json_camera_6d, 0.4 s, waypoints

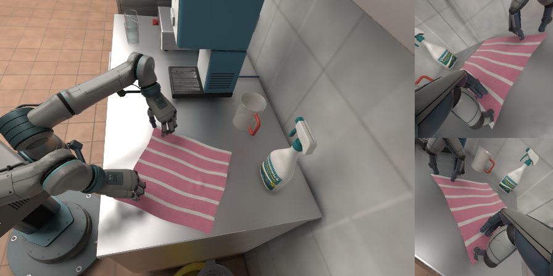R -235 146 640, -18 52 83, 96 -10 27, 35, tips 15 23 122, 21 72 123, 4 73 123, -12 73 120, -27 74 108. L -170 -30 782, -20 58 79, -75 -61 25, 35, tips 15 -23 122, 21 -72 123, 4 -72 123, -12 -73 120, -28 -75 108. Camera 1572, 16 -57 -81
{"right": {"position": [-0.235, 0.146, 0.640], "rotation": [-0.222, -0.849, 0.480, 0.957, -0.097, 0.272], "gripper": 0.035, "thumb": [0.015, 0.023, 0.122], "index": [0.021, 0.072, 0.123], "middle": [0.004, 0.073, 0.123], "ring": [-0.012, 0.073, 0.120], "little": [-0.027, 0.074, 0.108]}, "left": {"position": [-0.170, -0.030, 0.782], "rotation": [-0.624, 0.544, -0.561, -0.754, -0.606, 0.252], "gripper": 0.035, "thumb": [0.015, -0.023, 0.122], "index": [0.021, -0.072, 0.123], "middle": [0.004, -0.072, 0.123], "ring": [-0.012, -0.073, 0.120], "little": [-0.028, -0.075, 0.108]}}

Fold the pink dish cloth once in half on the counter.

{"right": {"position": [-0.239, 0.154, 0.662], "rotation": [-0.222, -0.849, 0.479, 0.958, -0.098, 0.271], "gripper": 0.035, "thumb": [0.015, 0.022, 0.122], "index": [0.021, 0.072, 0.123], "middle": [0.004, 0.073, 0.123], "ring": [-0.012, 0.074, 0.120], "little": [-0.027, 0.075, 0.107]}, "left": {"position": [-0.173, -0.020, 0.796], "rotation": [-0.624, 0.544, -0.560, -0.754, -0.607, 0.251], "gripper": 0.035, "thumb": [0.015, -0.022, 0.122], "index": [0.021, -0.072, 0.123], "middle": [0.004, -0.073, 0.123], "ring": [-0.012, -0.073, 0.120], "little": [-0.028, -0.075, 0.108]}}
